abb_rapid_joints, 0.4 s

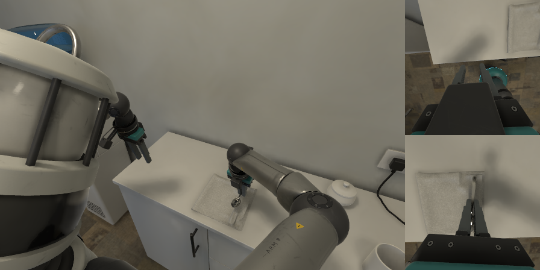R joints 88 28 -102 84 -104 71 67, 512 -98 59, 24 -3 -97, -11 -99 1, 6. L joints 91 63 -76 119 -92 97 -124, 383 226 205, 18 1 -98, 1 -100 -1, 34. Torso joints 216. Camera 18 -227 676, 70 41 -58, 48 -88 -4
T_ROB_R: MoveAbsJ [87.8,28.3,-102.0,84.3,-103.9,71.1,66.5], vmax, fine, tool0;
T_ROB_R: g_MoveTo 5.6;
T_ROB_L: MoveAbsJ [90.6,63.3,-75.6,119.3,-91.6,97.4,-124.3], vmax, fine, tool0;
T_ROB_L: g_MoveTo 33.6;
Set_torso [216.0];

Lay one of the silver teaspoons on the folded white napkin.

T_ROB_R: MoveAbsJ [85.6,21.0,-101.8,82.4,-105.4,70.1,66.0], vmax, fine, tool0;
T_ROB_R: g_MoveTo 3.6;
